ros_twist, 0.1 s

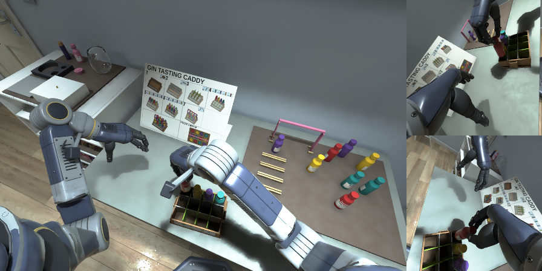R 373 102 183, 0 1 -100, 69 72 0, 15, tips 15 31 125, 24 61 126, 6 62 125, -11 42 56, -22 42 51. L 427 300 183, 0 0 -100, -50 87 0, 96, tips 15 12 123, 21 -106 124, 4 -106 125, -13 -107 122, -28 -104 102. Base. Camera 109 10 710, 63 8 -78, 12 -99 0

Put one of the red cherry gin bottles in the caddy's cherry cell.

right_twist: {linear: {x: -0.003, y: 0.001, z: -0.009}, angular: {x: 0.00, y: 0.00, z: 0.00}}
right_gripper: {position: 0.000}
right_thumb: {thumb_x: 0.000, thumb_y: 0.000, thumb_z: 0.000}
right_index: {index_x: 0.000, index_y: 0.000, index_z: 0.000}
right_middle: {middle_x: 0.000, middle_y: 0.000, middle_z: 0.000}
right_ring: {ring_x: 0.000, ring_y: 0.000, ring_z: 0.000}
right_little: {little_x: 0.000, little_y: 0.000, little_z: 0.000}
left_twist: {linear: {x: 0.000, y: 0.000, z: 0.000}, angular: {x: 0.00, y: 0.00, z: 0.00}}
left_gripper: {position: 0.096}
left_thumb: {thumb_x: 0.000, thumb_y: 0.000, thumb_z: 0.000}
left_index: {index_x: 0.000, index_y: 0.000, index_z: 0.000}
left_middle: {middle_x: 0.000, middle_y: 0.000, middle_z: 0.000}
left_ring: {ring_x: 0.000, ring_y: 0.000, ring_z: 0.000}
left_little: {little_x: 0.000, little_y: 0.000, little_z: 0.000}
cmd_vel: {linear: {x: 0.000, y: 0.000}, angular: {z: 0.00}}
